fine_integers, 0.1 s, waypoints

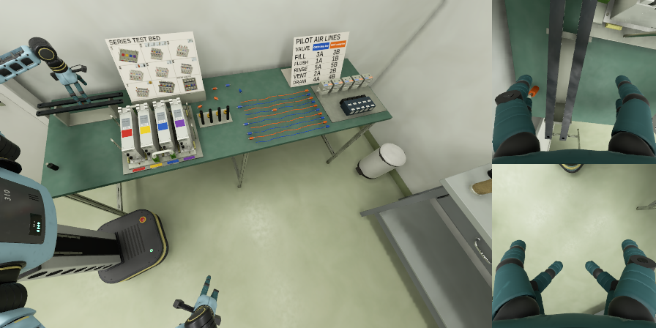R 489 -493 169, -6 6 -100, 74 68 0, 112, tips 19 -74 128, 19 73 128, -19 25 130, -19 -25 130. L 278 609 192, 1 -1 -100, 0 -100 1, 112, tips 19 66 131, 19 -66 131, -19 -73 128, -19 73 128. Base. Camera 624 -381 966, 27 34 -90, 89 -45 9
48866,-49252,16871,-12306,-27984,-512,11170,1903,-7386,12798,1857,7328,12784,-1857,2526,13019,-1857,-2549,13048,27763,60856,19232,31281,22,84,11170,1868,6584,13117,1857,-6621,13081,-1857,-7325,12791,-1857,7321,12767,0,0,0

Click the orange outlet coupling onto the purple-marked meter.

48874,-49271,16862,-12308,-27983,-500,11170,1903,-7386,12798,1857,7328,12784,-1857,2526,13019,-1857,-2549,13049,25380,64997,19236,31265,3055,80,11170,1867,6584,13119,1857,-6625,13077,-1857,-7244,12802,-1857,7351,12805,-24,6,0
